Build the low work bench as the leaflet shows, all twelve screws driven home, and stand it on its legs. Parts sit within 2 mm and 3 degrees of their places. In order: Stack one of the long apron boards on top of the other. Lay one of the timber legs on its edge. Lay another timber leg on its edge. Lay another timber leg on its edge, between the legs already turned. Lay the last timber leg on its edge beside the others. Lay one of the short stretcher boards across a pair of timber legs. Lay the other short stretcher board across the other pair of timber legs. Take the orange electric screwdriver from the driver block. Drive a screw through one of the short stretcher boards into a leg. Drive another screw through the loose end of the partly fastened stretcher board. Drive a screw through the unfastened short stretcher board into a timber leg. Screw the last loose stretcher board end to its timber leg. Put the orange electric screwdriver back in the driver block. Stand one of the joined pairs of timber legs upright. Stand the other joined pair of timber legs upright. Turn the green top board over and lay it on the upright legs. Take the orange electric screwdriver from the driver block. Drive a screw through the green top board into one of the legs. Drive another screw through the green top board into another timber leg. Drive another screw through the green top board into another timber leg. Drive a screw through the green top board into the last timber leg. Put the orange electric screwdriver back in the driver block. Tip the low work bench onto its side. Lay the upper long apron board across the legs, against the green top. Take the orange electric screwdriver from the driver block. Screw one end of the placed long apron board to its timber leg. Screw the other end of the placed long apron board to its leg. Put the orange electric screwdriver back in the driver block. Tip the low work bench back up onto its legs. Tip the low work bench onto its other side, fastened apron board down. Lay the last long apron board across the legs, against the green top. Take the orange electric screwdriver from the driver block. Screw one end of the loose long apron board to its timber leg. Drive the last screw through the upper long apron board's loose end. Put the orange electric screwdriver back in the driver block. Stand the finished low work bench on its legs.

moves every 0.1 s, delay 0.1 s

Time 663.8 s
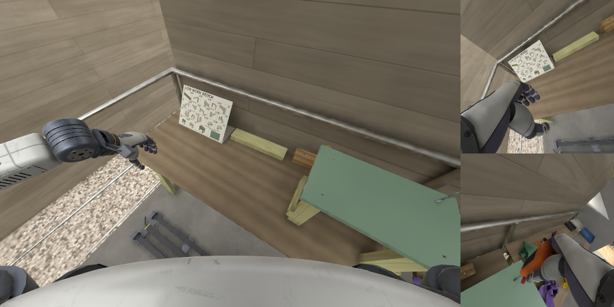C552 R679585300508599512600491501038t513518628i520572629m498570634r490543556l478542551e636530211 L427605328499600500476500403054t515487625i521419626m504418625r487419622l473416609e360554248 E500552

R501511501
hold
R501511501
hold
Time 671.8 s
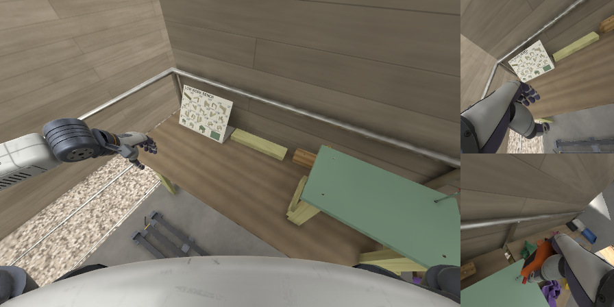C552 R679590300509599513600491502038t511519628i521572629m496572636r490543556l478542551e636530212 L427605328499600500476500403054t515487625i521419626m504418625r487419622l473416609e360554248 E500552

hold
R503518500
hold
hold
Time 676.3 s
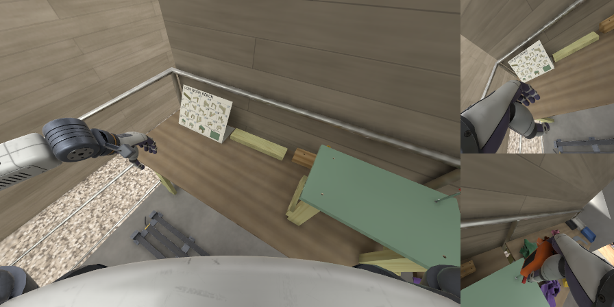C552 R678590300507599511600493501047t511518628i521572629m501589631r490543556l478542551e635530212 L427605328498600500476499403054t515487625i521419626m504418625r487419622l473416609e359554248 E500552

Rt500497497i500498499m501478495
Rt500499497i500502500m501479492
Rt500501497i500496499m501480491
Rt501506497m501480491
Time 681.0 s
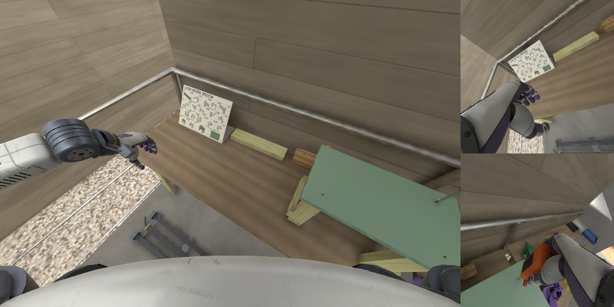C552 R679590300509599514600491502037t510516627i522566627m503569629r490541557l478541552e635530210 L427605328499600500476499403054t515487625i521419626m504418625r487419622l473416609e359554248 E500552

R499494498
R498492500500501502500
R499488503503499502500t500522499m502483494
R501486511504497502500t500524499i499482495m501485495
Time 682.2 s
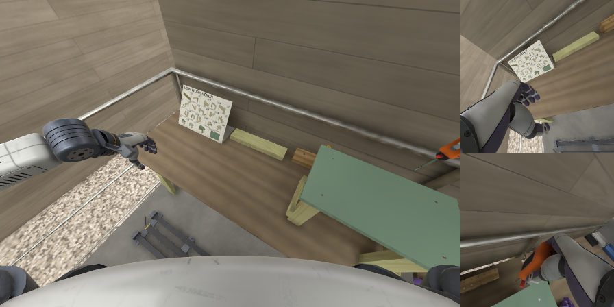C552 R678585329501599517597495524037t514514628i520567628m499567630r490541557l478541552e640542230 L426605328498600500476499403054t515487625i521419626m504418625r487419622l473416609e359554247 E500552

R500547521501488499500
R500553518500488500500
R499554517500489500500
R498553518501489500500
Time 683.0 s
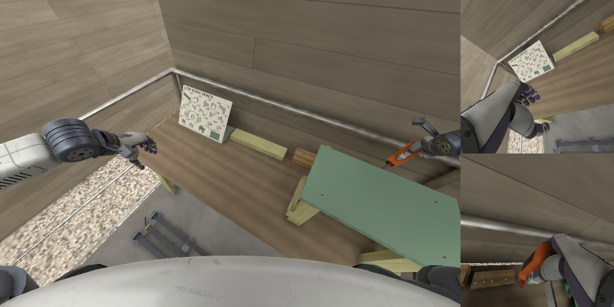C552 R677622347496598517586494551037t514514628i520567627m499566630r490541557l478541552e639557247 L427605328498600500476499403054t515487625i521419626m504418625r487419622l473416609e359554248 E500552

R498548514501490500500
R499541511501493500500
R500533508500495499500e491518519
R501520504500497499500
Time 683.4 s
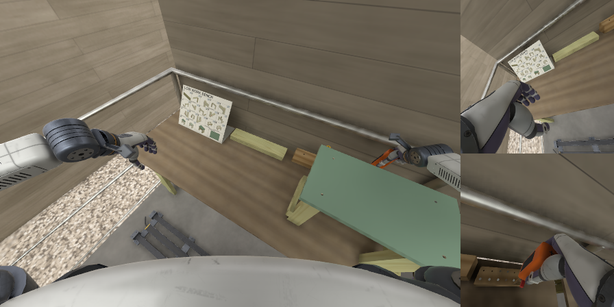C552 R676645354493598516577495564037t514514628i520567627m499566630r490541557l478541552e635568256 L426605328498600500476499403054t515487625i521419626m504418625r487419622l473416609e358554247 E500552

R500510502
R500503499
hold
R500499499
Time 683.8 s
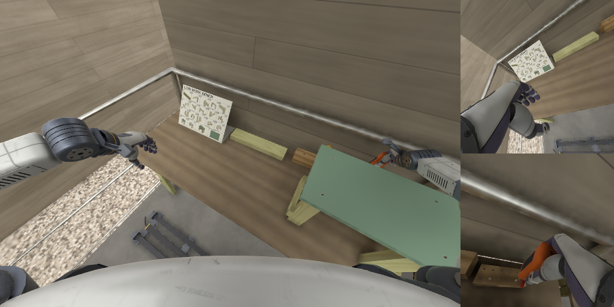C552 R676651355493598516575494566037t514514628i520567627m499566630r490541557l478541552e633571260 L427605328498600500476499403054t515487625i521419626m504418625r487419622l473416609e359553248 E500552

hold
hold
R500496500501500496500
R499495501502500493500
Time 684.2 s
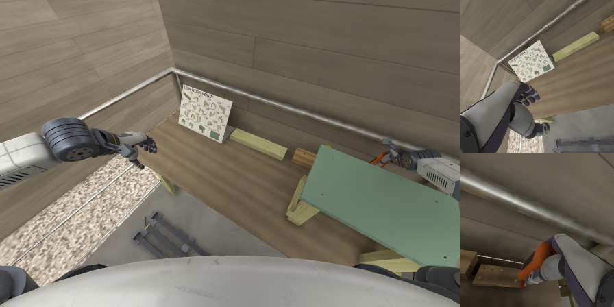C552 R676651355494598516575494566037t514514628i520567627m499566630r490541557l478541552e633571260 L427605328498600500476499403054t515487625i521419626m504418625r487419622l473416609e359553248 E500552

R499496501502500493500
R499499501502500496500
hold
hold
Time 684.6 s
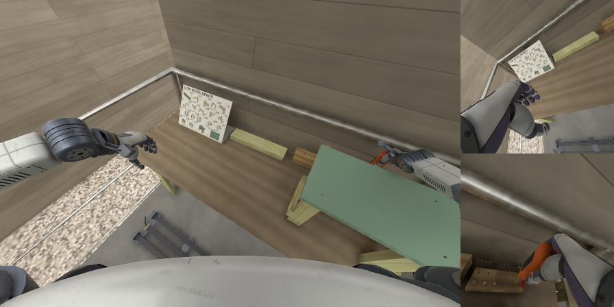C552 R676650356502598519574486566037t514514628i520567627m499566630r490541557l478541552e634571259 L427605328498600500476499403054t515487625i521419626m504418625r487419622l473416609e359554248 E500552

hold
hold
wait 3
R499503500
R499506500
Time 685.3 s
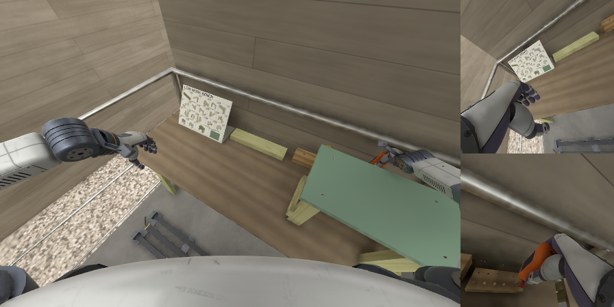C552 R676650356502598519574486566037t514514628i520567627m499566630r490541557l478541552e634571259 L427605328498600500476499403054t515487625i521419626m504418625r487419622l473416609e359554248 E500552

R499508500
R500507500
R500507499
R500506500
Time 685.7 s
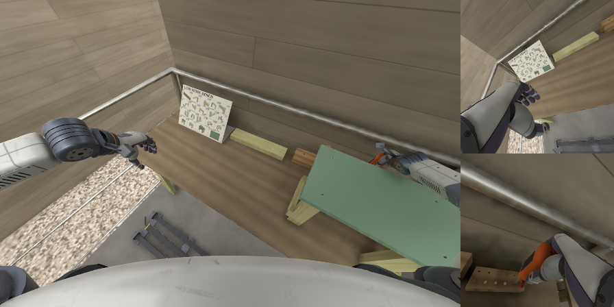C552 R676653356502598519574486566037t514514628i520567627m499566630r490541557l478541552e633573260 L427605328498600500476499403054t515487625i521419626m504418625r487419622l473416609e359553248 E500552

R499506500
R500506500
R500506499
R500507500
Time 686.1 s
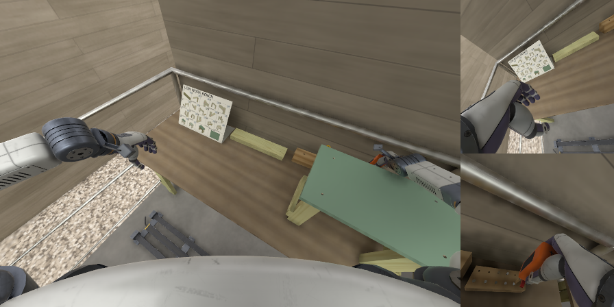C552 R676656356502598519574486566037t514514628i520566627m499566630r490541557l478541552e632574261 L427605328498600500476499403054t515487625i521419626m504418625r487419622l473416609e359554248 E500552

hold
R500507500
hold
hold
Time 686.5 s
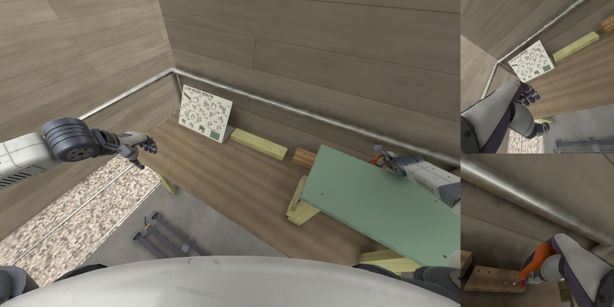C552 R677656356502598520574485566037t513514628i520566627m499566630r490541557l478541552e632575262 L427605328499600500476500403054t515487625i521419626m504418625r487419622l473416609e359554248 E500552

hold
R500506499
hold
hold
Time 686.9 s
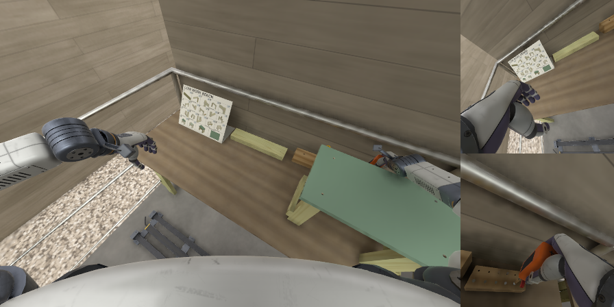C552 R676656356502598520574485566037t513514628i520566627m499566630r490541557l478541552e632575262 L427605328499600500476499403054t515487625i521419626m504418625r487419622l473416609e359554248 E500552

hold
hold
hold
hold
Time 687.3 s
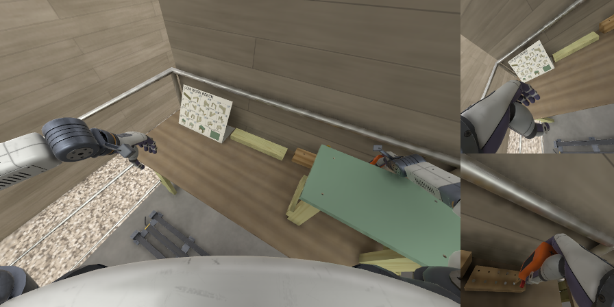C552 R677656356502598520574485566037t513514628i520566627m499566630r490541557l478541552e632575262 L427605328499600500476500403054t515487625i521419626m504418625r487419622l473416609e359554248 E500552

R499504500
R499501499
R500499499
R500497500
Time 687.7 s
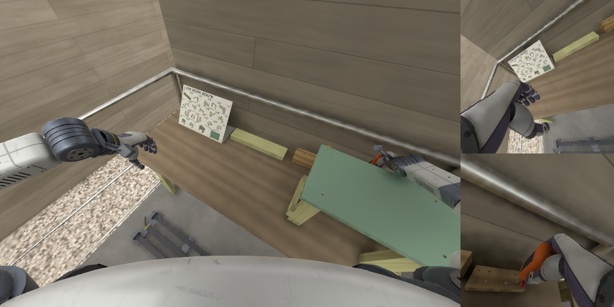C552 R676656356502598519574486566037t513514628i520566627m499566630r490541557l478541552e632575261 L427605328498600500476499403054t515487625i521419626m504418625r487419622l473416609e359554248 E500552

R499495500
R499492500
R500489500
R500487500
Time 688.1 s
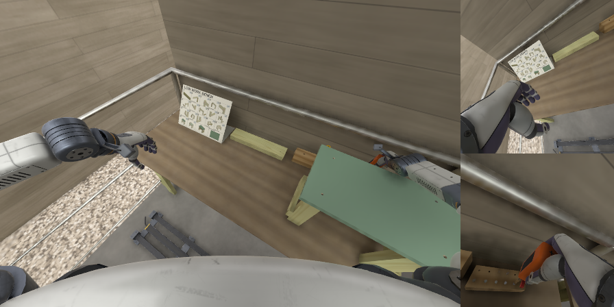C552 R676655356502598519574486566037t513514628i520566627m499566630r490541557l478541552e632574260 L426605328498600500476499403054t515487625i521419626m504418625r487419622l473416609e358553247 E500552

R500486500
R500484499
R500484499
R499483500
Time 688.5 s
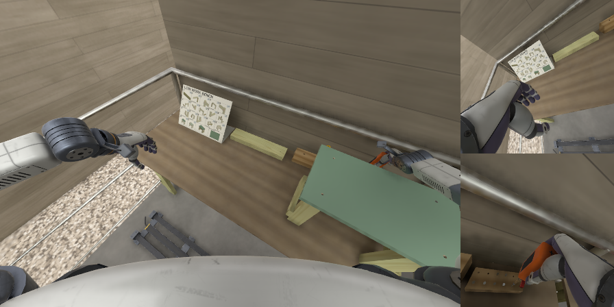C552 R676650356502598519574486566037t513514628i520566627m499566630r490541557l478541552e634571258 L427605328498600500476499403054t515487625i521419626m504418625r487419622l473416609e359553248 E500552

R499477500
R498471500
R499468499
R500470499
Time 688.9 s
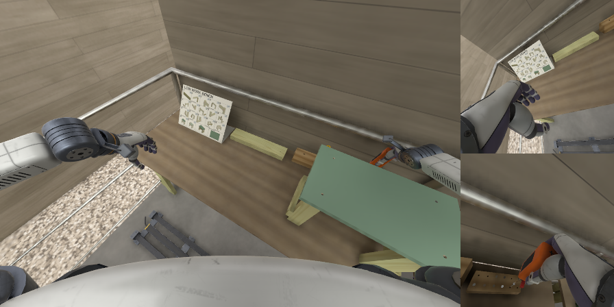C552 R676643356502598519574486566037t513514628i520566627m499566630r490541557l478541552e636567255 L426605328498600500476499403054t515487625i521419626m504418625r487419622l473416609e359553248 E500552

R501479498
hold
hold
hold
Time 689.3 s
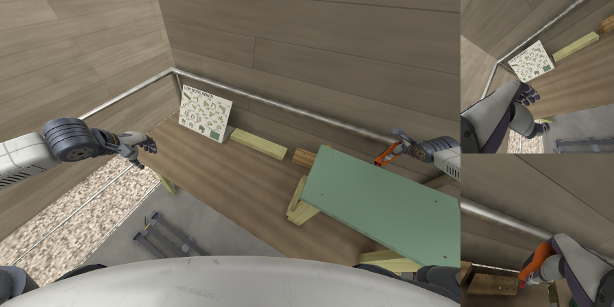C552 R676633355502598519574486566037t513514628i520566627m499566630r490541557l478541552e637563253 L427605328498600500476499403054t515487625i521419626m504418625r487419622l473416609e359554248 E500552

hold
R499499500
hold
hold
hold
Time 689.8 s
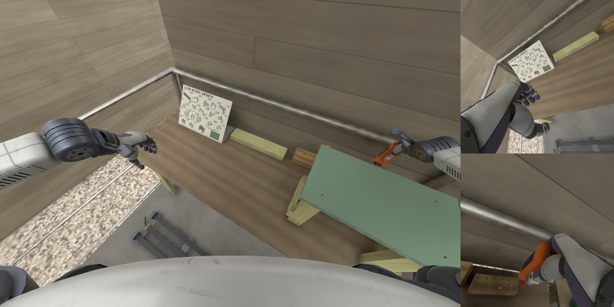C552 R676634355502598519574486566037t513514628i520566627m499566630r490541557l478541552e637563253 L427605328498600500476499403054t515487625i521419626m504418625r487419622l473416609e359554248 E500552

R499492498500501500500
R498484495500503500500
R498470492501506499500
R497460488501508500500
